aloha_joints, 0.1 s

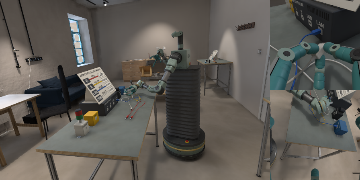R joints 53 43 -22 129 -100 93 -130, 379 -84 340, 3 87 -49, 100 -3 1, 142, tips 0 -82 147, 71 41 147, -71 41 147. L joints 17 32 -22 97 1 -124 -119, 486 535 80, 25 94 -22, 89 -13 43, 17, tips 0 25 146, 11 5 143, -11 5 143. Torso joints 421. Base. Camera -360 1867 546, 47 -84 -27, -88 -46 -9
[0.304, 0.564, -0.377, 1.698, 0.018, -2.172, -2.086, 0.12, 0.000, 0.025, 0.146, 0.011, 0.005, 0.143, -0.011, 0.005, 0.143, 0.929, 0.754, -0.391, 2.254, -1.753, 1.620, -2.270, 1.00, 0.000, -0.082, 0.147, 0.071, 0.041, 0.147, -0.071, 0.041, 0.147, 0.421, 0.000, 0.000, 0.000]

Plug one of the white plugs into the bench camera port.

[0.325, 0.622, -0.556, 1.763, 0.009, -2.137, -2.233, 0.19, 0.000, 0.024, 0.146, -0.018, 0.008, 0.124, 0.017, 0.008, 0.124, 0.929, 0.754, -0.391, 2.254, -1.753, 1.620, -2.270, 1.00, 0.000, -0.082, 0.147, 0.071, 0.041, 0.147, -0.071, 0.041, 0.147, 0.421, 0.000, 0.000, 0.000]
